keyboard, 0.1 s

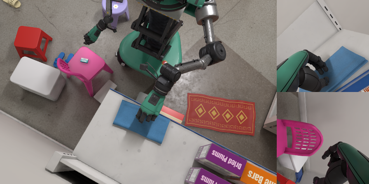R -333 1612 854, -77 61 17, -22 1 -98, 34, tips 15 13 125, 15 80 126, 7 43 74, -10 40 66, -21 39 60. L 36 1036 198, -19 93 -32, 49 37 79, 11, tips 15 -34 124, 24 -60 125, 6 -60 126, -10 -40 66, -22 -39 59. Camera 2189, 2 96 28, 100 -2 0

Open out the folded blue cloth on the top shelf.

L> a1 r7 z12 thumb 0 1 0
